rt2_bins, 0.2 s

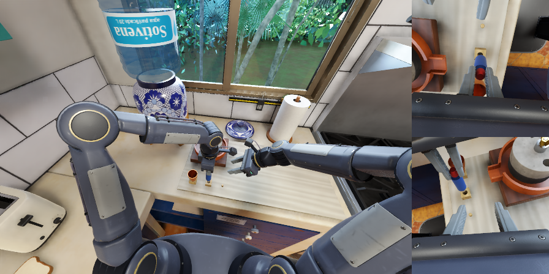R 428 -67 147, 16 67 -73, 97 -25 -1, 48. L 402 35 137, 0 0 -100, -100 8 0, 17. Base. Camera 54 9 694, 70 8 -71, 12 -99 0

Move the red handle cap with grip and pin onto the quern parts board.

0 120 137 118 143 122 139 143 128 128 126 128 128 128 255 128 128 128
